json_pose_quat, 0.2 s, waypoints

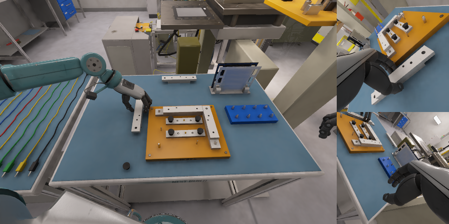R 451 -321 137, 3 3 -100, 71 71 4, 29, tips 15 25 124, 23 68 125, 6 69 125. L 478 253 23, 1 -2 -100, -34 94 -2, 36, tips 15 -21 124, 24 -72 126, 6 -72 125. Base. Head 18 50. Camera 162 24 446, 61 20 -77, 31 -95 0
{"right": {"position": [0.451, -0.321, 0.137], "rotation": [0.007, 0.382, 0.924, 0.017], "gripper": 0.029, "thumb": [0.015, 0.025, 0.124], "index": [0.023, 0.068, 0.125], "middle": [0.006, 0.069, 0.125]}, "left": {"position": [0.478, 0.253, 0.023], "rotation": [0.001, -0.174, 0.985, -0.010], "gripper": 0.036, "thumb": [0.015, -0.021, 0.124], "index": [0.024, -0.072, 0.126], "middle": [0.006, -0.072, 0.125]}, "base": [0.000, 0.000, 0.000], "head": [0.313, 0.871]}

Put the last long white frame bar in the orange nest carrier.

{"right": {"position": [0.451, -0.322, 0.137], "thumb": [0.015, 0.024, 0.124], "middle": [0.006, 0.068, 0.125]}, "left": {"gripper": 0.028, "thumb": [0.015, -0.025, 0.124], "index": [0.024, -0.066, 0.126], "middle": [0.006, -0.068, 0.125]}}
